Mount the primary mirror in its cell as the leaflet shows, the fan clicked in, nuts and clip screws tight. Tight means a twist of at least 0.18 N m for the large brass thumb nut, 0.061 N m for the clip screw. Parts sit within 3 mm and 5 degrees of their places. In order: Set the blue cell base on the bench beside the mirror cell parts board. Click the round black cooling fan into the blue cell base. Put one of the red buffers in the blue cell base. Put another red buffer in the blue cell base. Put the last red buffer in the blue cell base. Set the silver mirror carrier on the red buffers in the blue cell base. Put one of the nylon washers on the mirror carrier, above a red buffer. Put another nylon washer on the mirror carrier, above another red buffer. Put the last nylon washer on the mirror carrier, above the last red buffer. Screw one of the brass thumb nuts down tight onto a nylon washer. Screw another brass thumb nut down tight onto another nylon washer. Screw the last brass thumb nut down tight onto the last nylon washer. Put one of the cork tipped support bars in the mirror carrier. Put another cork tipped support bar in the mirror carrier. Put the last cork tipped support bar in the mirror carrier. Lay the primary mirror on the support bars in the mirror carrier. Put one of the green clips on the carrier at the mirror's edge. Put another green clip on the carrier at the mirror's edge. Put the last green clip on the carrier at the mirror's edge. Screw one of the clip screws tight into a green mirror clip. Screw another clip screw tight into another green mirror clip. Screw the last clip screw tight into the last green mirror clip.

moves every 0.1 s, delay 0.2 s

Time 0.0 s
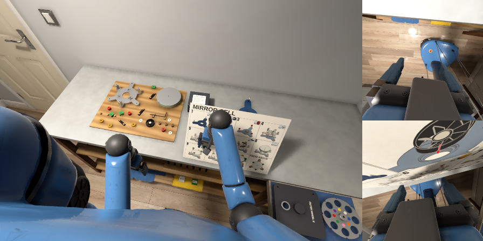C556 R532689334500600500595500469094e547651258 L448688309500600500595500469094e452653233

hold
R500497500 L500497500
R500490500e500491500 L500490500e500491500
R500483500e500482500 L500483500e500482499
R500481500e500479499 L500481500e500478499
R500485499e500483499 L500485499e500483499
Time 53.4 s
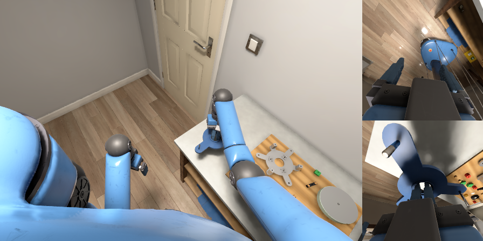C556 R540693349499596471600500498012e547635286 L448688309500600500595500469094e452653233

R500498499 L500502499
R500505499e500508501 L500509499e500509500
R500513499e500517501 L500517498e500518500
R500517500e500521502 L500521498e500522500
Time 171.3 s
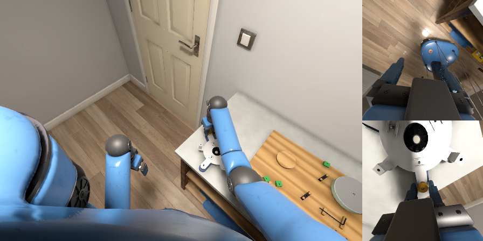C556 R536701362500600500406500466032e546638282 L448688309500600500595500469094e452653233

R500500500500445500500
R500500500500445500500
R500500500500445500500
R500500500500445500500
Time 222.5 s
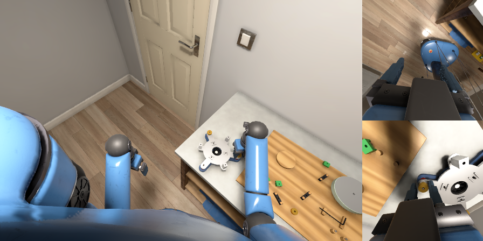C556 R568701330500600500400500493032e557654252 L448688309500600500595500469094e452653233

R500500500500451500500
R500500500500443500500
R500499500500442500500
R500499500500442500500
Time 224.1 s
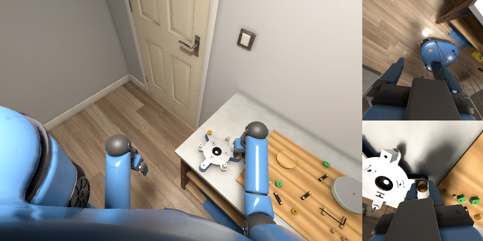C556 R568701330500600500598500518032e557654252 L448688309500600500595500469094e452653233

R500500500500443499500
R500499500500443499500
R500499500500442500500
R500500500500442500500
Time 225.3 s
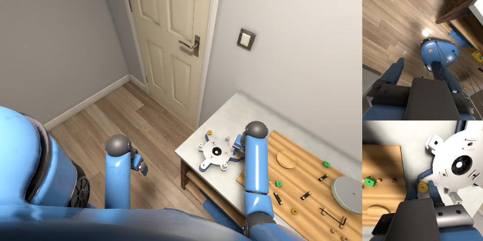C556 R568701330500600500412500548032e557654252 L448688309500600500595500469094e452653233

hold
hold
R500500499500505500500
R500500499500525500500
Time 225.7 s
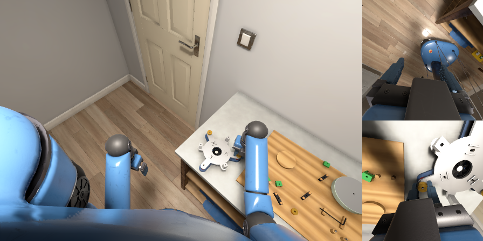C556 R568701330500600500410500543025e557654252 L448688309500600500595500469094e452653233

R500500499500546500500
R500500499500556500500
R500500499500558500500
R500500500500558500500
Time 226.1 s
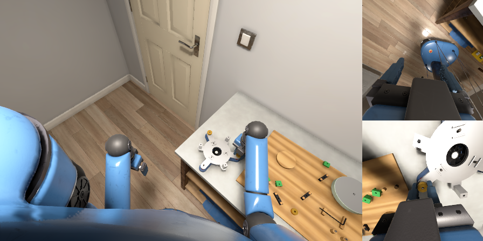C556 R568701330500600500449500586025e557654252 L448688309500600500595500469094e452653233

R500500500500558500500
R500500500500558500500
R500500500500558500500
R500500500500558500500
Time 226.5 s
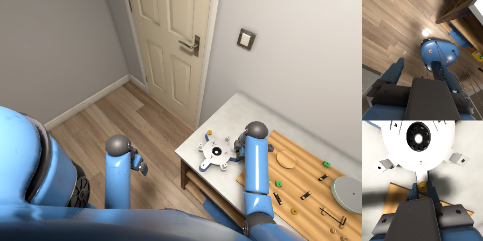C556 R568701330500600500524500597025e557654252 L448688309500600500595500469094e452653233

R500500500500557500500
R500500501500558500500
R500500501500558500500
R500500501500558500500
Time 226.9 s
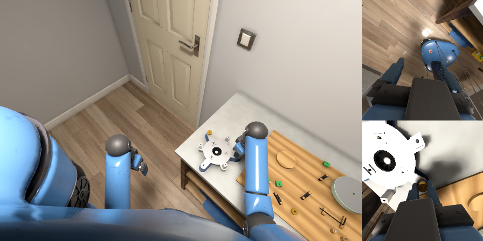C556 R568701330500600500595500532025e557654252 L448688309500600500595500469094e452653233

R501500501500558500500
R501500501500558500500
R501500501500558500500
R501500501500558500500
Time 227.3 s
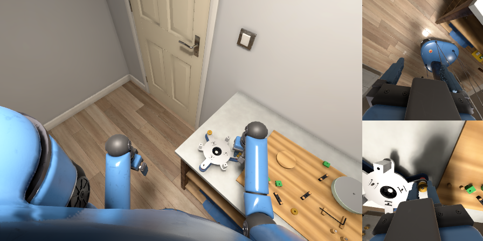C556 R568702330500600500585500447025e557654252 L448688309500600500595500469094e453653233

R501500501500558500500
R501500501500558500500
R502500500500558500500
R502500500500558500500
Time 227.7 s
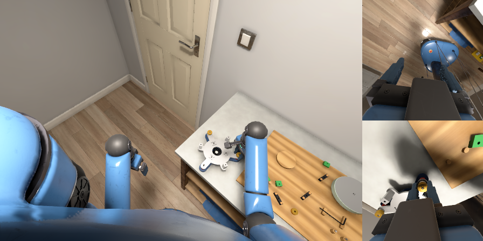C556 R568702330500600500513500401025e557654252 L448688309500600500595500469094e453653233

R502500500500558500500
R502500500500558500500
R501500500500558500500
R501500499500558500500
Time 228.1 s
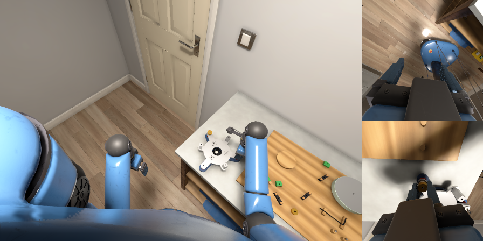C556 R568702330500600500439500420025e557654252 L448688309500600500595500469094e453653233

R501500499500553500515
R501500499500533500507
R501500499500512500500
hold
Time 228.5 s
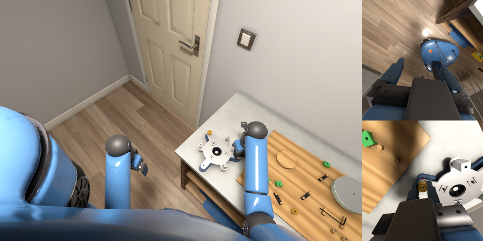C556 R568702330500600500401500488026e557654252 L448688309500600500595500469094e452653233

hold
hold
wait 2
R500499500500475500500
R500499500500450500500
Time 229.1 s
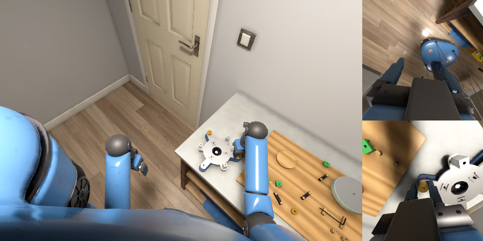C556 R568702330500600500400500493032e557654252 L448688309500600500595500469094e452653233

R500500500500443500500
R500500500500443500500
R500500500500442500500
R500500500500442500500
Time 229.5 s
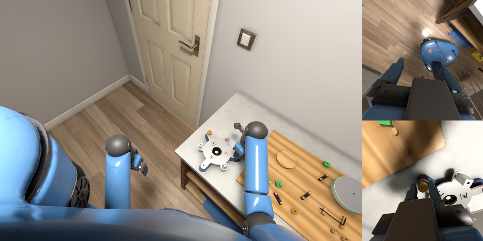C556 R568702330500600500421500439032e557654252 L448688309500600500595500469094e452653233

R500500500500442500500
R500499500500442500500
R500499499500442500500
R500500499500443500500
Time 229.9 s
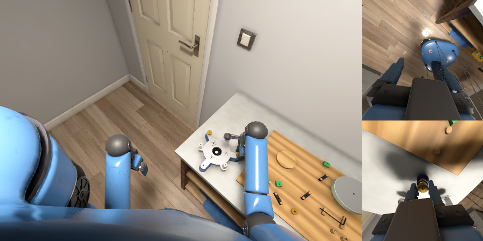C556 R568702330500600500509500400032e557654252 L448688309500600500595500469094e452653233

R500500500500443500500
R500500500500442500500
R500499500500442500500
R500499500500442500500
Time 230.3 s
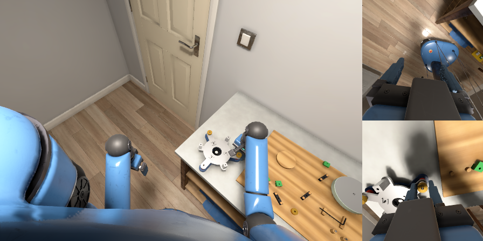C556 R568702330500600500582500443032e557654252 L448688309500600500595500469094e452653233

R500500500500442499500
R500500500500442499500
R500500500500443500500
R500499500500443500500
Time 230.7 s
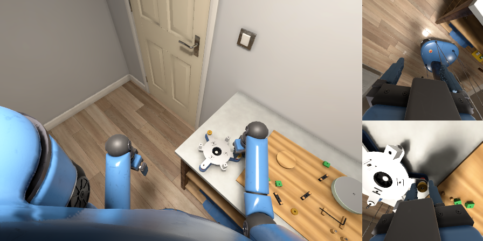C556 R568701330500600500598500518032e557654252 L448688309500600500595500469094e452653233

R500499500500442500500
R500500500500442500500
R500500500500442500500
R500500500500442500500
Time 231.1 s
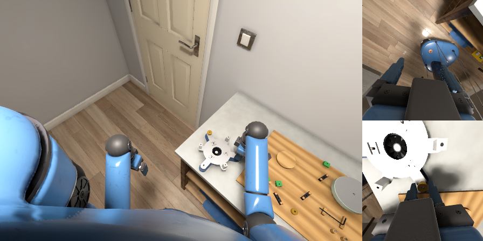C556 R568701330500600500539500592032e557654252 L448688309500600500595500469094e452653233

R500499500500443500500
R500499500500443500500
R500500500500442500500
R500500499500446500468
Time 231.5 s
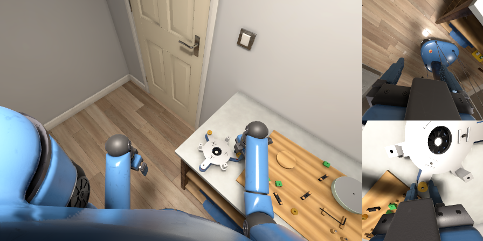C556 R568701330499600500464500593032e557654252 L448688309500600500595500469094e452653233

R500500499501466500500
R500500500
hold
R500499500500500500500
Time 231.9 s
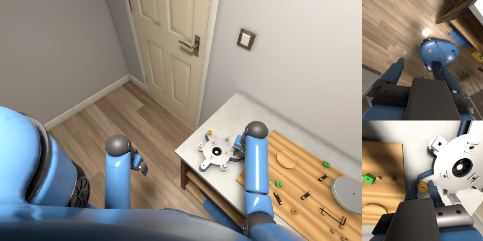C556 R568701330500600500410500544032e557654252 L448688309500600500595500469094e452653233

hold
R500499500500504500500
R500499500500525500500
R500499500500546500500
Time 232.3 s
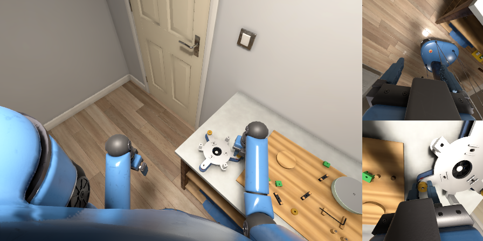C556 R568701330499600500410499544025e557654252 L448688309500600500595500469094e452653233

R500499500499555500500
R500499500499557500500
R500499500500557500500
R500499500500557500500
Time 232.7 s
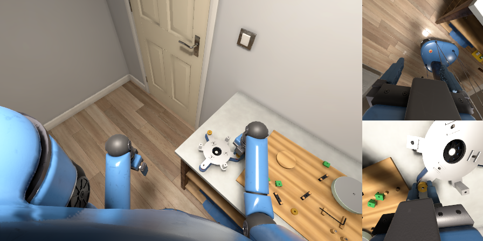C556 R568701330500600500449500586025e557654252 L448688309500600500595500469094e452653233

R500499500500557500500
R500499500500557500500
R500499500500557500500
R500499500500557500500
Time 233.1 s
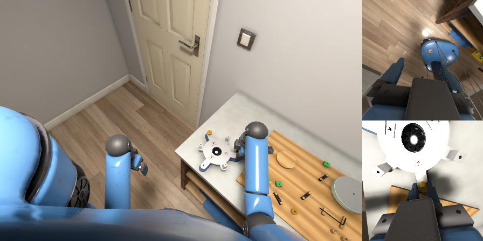C556 R568701330500600500533500594025e557654252 L448688309500600500595500469094e452653233

R500499500500558500500
R500499500500558500500
R501499500500557500500
R501499501500557500500
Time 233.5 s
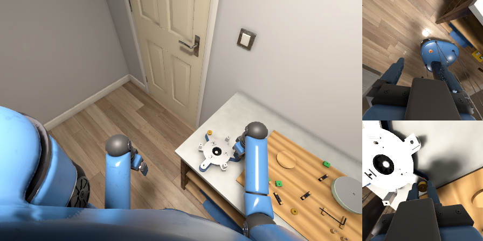C556 R568701330500600500597500524025e557654252 L448688309500600500595500469094e452653233

R501499501500557500500
R501499501500557500500
R501499500501557500500
R501499500501558500500
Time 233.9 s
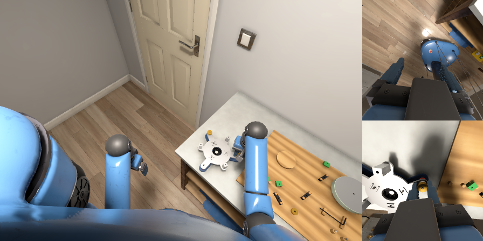C556 R568702330500600500581500441025e557654252 L448688309500600500595500469094e453653233

R500499499500559500500
R500499499500559501500
R499499500500558500500
R500499500500558500500
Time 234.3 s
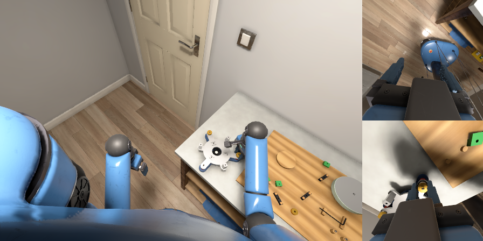C556 R568701330500600500507500400025e557654252 L448688309500600500595500469094e452653233

R500500500500559500500
R500500500500555500500
R500500501500534500500
R500500501500512500500
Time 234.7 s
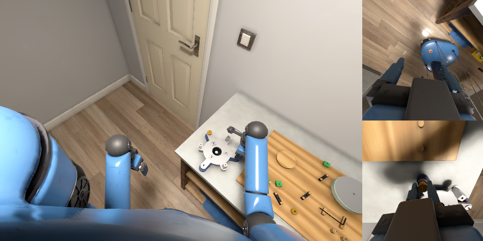C556 R568701330500600499429500430026e557654252 L448688309500600500595500469094e452653233

hold
hold
R501500500501501500515
R501500500501501500511
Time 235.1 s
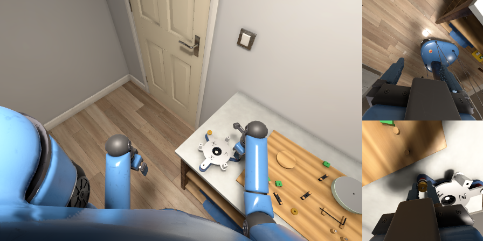C556 R568701330500600499416500445025e557654253 L448688309500600500595500469094e452653233

hold
hold
hold
hold
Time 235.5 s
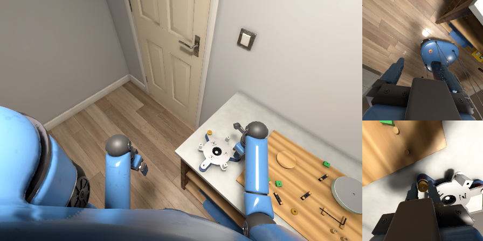C556 R568701330500600500416500446036e557654252 L448688309500600500595500469094e452653233

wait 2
R499491500
R501482498
R510482488500498500500
R520487476499494500500
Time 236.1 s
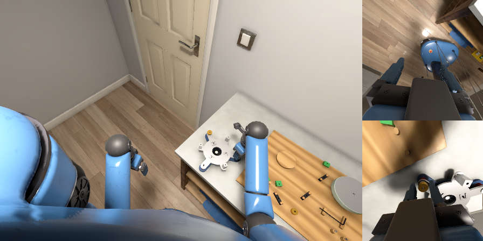C556 R568700330500600500416500446036e557654252 L448688309500600500595500469094e452653233

R527491467499489500500
R531494462500484500503
R532497460500480500500
R532499461500478499500
